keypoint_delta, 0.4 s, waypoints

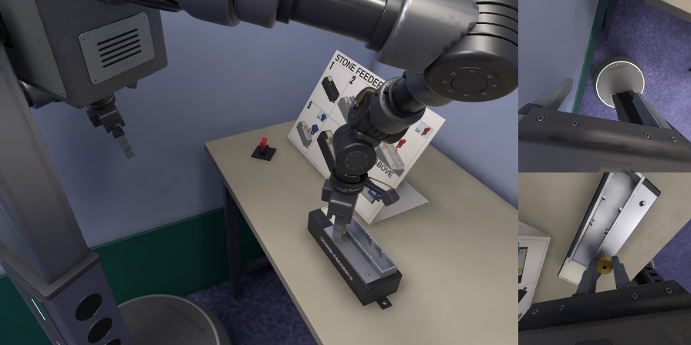R 169 642 595, 0 100 0, -36 0 -93, 27. L -359 612 878, 17 98 10, 48 0 -88, 110. Base. Camera 739, 0 64 77, 100 0 0

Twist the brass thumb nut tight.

R500500500503500487497500513 L500500500
